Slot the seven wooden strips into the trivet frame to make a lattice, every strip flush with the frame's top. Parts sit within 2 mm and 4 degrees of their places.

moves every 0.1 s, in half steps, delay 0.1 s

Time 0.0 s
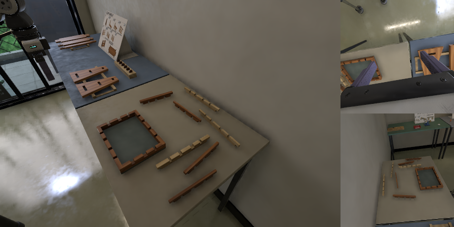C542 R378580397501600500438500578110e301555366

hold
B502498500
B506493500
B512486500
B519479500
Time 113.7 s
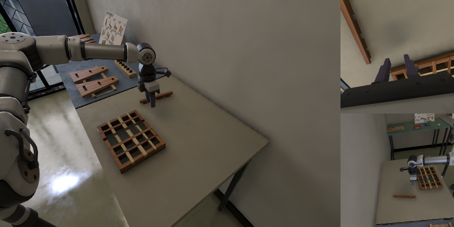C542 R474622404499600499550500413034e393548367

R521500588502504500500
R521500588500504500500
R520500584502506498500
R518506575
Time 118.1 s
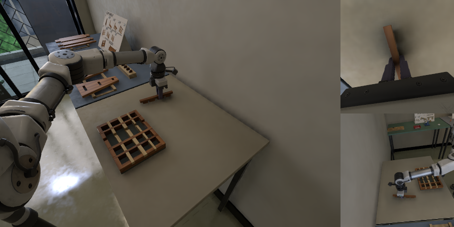C542 R481636434499600500544500410013e415562374

R500454500
R500448498500504500500
R496454489500514500500
R490466480500526500500
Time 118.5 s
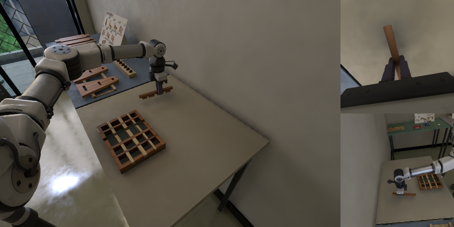C542 R481628434499600500543500410013e414558374

R485482475498532500500
R485492475498534500500
R487498475500534500500
R485500473500532500500
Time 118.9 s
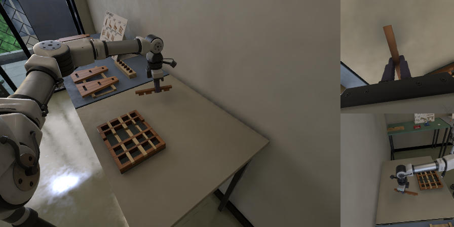C542 R479623430500600500524500403013e409555373

R485500473500532500500
R485500473500534500500
R487500473500534500500
R487500473498534500500
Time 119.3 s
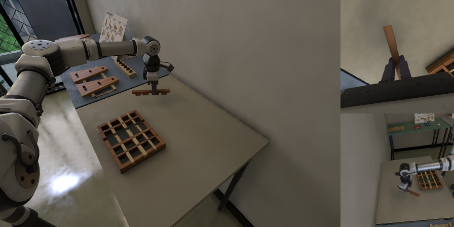C542 R476623424500600501501501400013e402554371

R485500473498532500500
R485500475500532500500
R487500475500534500500
R487498475500534502500
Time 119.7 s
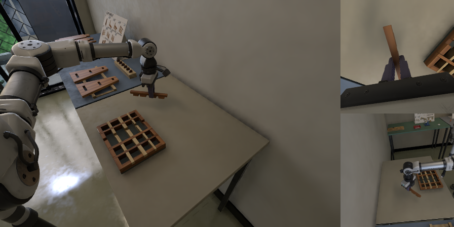C542 R473623419500600501477501403013e397554370

R487498475500534502500
R487498475500532500500
R487500475498532500500
R485502475498532500500
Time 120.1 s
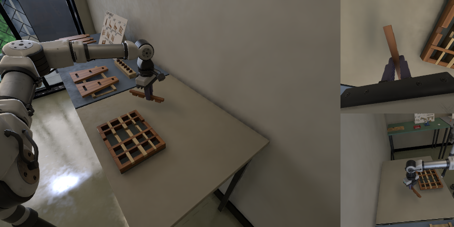C542 R471623413500600501455501411013e392553368

R485502473500534500500
R485500475500534500500
R487500475500534500500
R487500475500532500500
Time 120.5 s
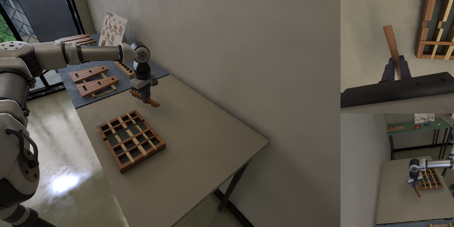C542 R468623408500600501435501424013e387553366

R487502475500534500500
R487500475500534500500
R487500473498534500500
R487500473500532500500
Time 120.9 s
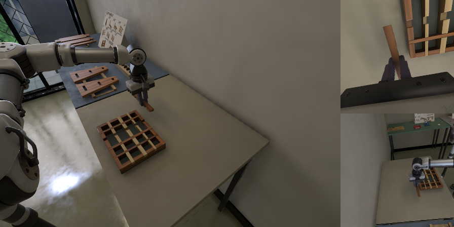C542 R465623403500600501419501441013e383553364

R485500473500532500500
R485500473500534500500
R487500473500534502500
R487500473500532502500
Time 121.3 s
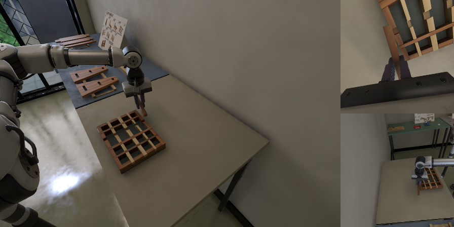C542 R462623397501600501408501462013e379553362

R487498475500532500500
R485498475498534500500
R487498473498534500500
R487500473500534500500
